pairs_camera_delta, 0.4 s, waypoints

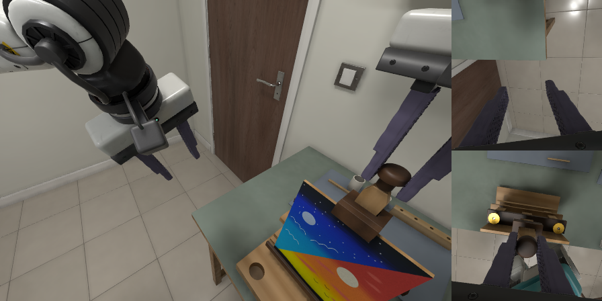R 205 35 230, 0 77 64, 58 52 -62, 29. L -91 24 370, 10 48 87, -76 60 -25, 57. Base. Head 15 40. Camera 1378, 0 -77 -64

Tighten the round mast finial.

R: position x=+0 y=+0 z=+0 rotation rx=+0.1 ry=+34.8 rz=+29.2 grip=+15 | L: position x=+0 y=+0 z=+0 | base forward=+0 left=+0 turn_left=+0.0 | head pan=-0.1 tilt=+0.0
